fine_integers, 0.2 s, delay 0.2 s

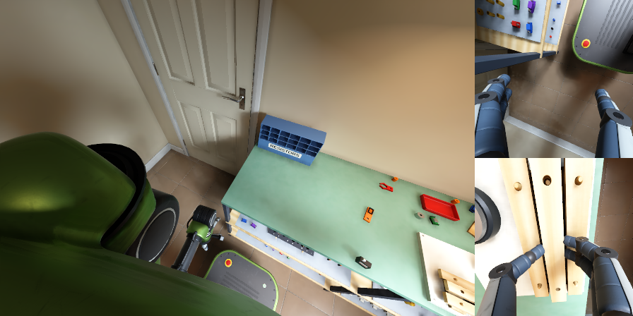R 434 -769 857, -1 0 -100, -100 -1 1, 26, tips 0 -22 145, 12 22 146, -12 21 147. L 204 240 705, 26 4 -97, -95 -15 -26, 126, tips 0 75 145, 12 -74 147, -12 -74 147. Base. Camera 98 32 1578, 54 29 -79, 46 -89 0
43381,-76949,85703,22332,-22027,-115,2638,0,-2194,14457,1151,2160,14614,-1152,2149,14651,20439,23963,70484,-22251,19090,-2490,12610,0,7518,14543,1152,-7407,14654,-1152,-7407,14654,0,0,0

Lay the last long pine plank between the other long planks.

43393,-76936,85683,22328,-22028,-112,2687,0,-2311,14463,1151,2271,14617,-1152,2356,14655,20437,23957,70487,-22256,19092,-2496,12610,0,7519,14542,1152,-7410,14652,-1151,-7410,14652,0,-4,0
